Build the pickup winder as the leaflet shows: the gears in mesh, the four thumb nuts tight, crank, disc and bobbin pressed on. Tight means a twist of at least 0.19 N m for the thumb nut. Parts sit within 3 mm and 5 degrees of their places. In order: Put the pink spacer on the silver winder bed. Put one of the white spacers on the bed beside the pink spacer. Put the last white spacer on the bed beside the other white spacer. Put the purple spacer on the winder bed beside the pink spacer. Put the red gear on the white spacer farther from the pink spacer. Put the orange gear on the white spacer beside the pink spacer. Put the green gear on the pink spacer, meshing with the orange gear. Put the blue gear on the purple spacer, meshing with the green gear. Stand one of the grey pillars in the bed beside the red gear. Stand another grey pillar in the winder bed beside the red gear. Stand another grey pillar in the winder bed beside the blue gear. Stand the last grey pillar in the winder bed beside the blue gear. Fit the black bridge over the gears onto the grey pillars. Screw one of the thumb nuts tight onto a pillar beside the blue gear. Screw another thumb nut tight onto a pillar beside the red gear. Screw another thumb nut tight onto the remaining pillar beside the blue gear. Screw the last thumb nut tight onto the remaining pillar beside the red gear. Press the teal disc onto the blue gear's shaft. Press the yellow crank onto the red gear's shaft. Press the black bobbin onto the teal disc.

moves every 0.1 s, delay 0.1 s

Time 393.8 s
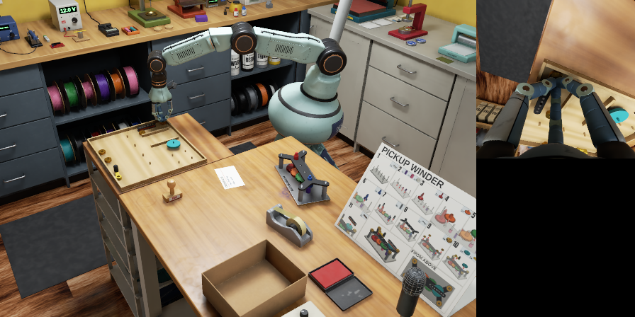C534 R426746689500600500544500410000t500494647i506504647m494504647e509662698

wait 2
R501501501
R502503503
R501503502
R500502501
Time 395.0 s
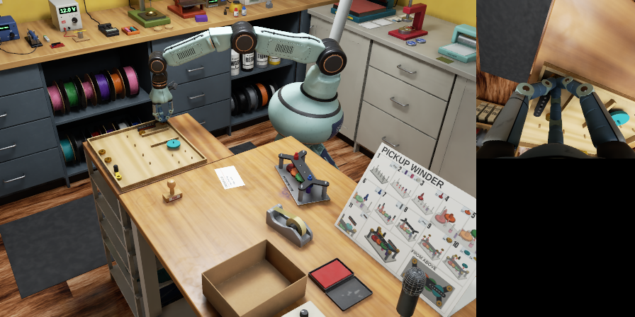C534 R426747689500600500544500410000t500494647i506504647m494504647e510661698

R498502496
R497502494
R497502492
R496502491
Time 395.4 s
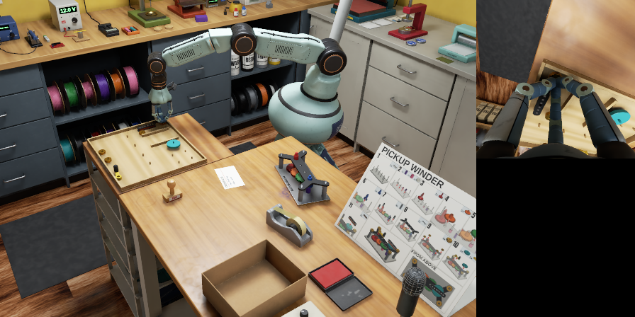C534 R425747688500600500544500410000t500493647i506503647m494504647e509663698

R496502491
R496502491
R497502492t500507497i492495495m508495496
R497502493
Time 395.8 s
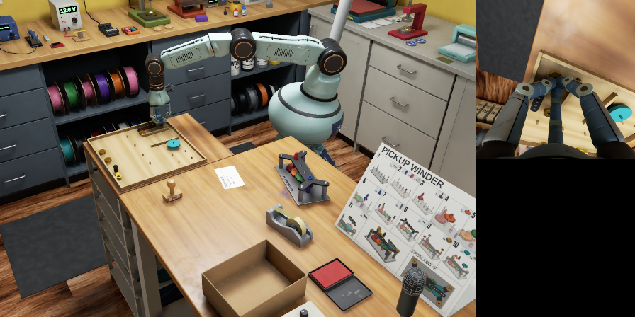C534 R424747684500600500544500410000t500494647i506503647m494504647e508667696

R498502495t500507496i491495494m509495494
R499502497t500509495i489494493m510494493
Rt500510495i488493493m511493493
Rt500510495i488493493m512493493
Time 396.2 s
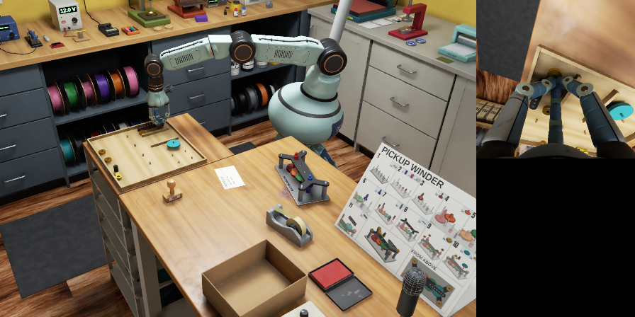C534 R423747683500600500544500410000t500493647i506503647m494503647e508670696

hold
hold
R500500499
R500498499
R501498502
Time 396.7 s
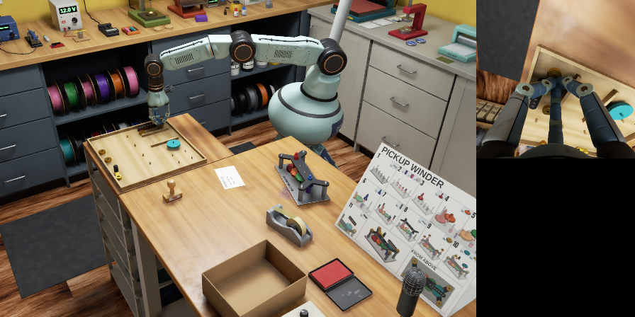C534 R423747682500600500544500410000t500493647i506504647m494504647e508670695

R502498506i488493492
R502499508
R502500508
R501501505
